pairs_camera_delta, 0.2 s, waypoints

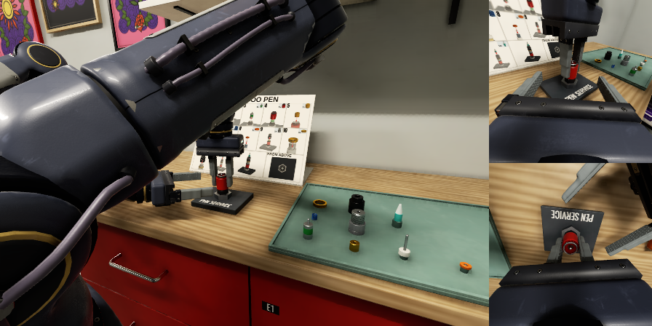R -58 47 645, 3 95 30, -97 -4 24, 29. L -108 51 625, 92 -4 39, 39 26 -89, 110. Base. Camera 288, -3 -96 -29

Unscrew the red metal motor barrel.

R: position x=-1 y=+0 z=-2 rotation rx=-1.1 ry=-21.6 rz=-6.2 grip=-29 | L: position x=+0 y=+0 z=+0 rotation rx=+0.1 ry=+0.0 rz=-0.1 | base forward=+0 left=+0 turn_left=+0.0
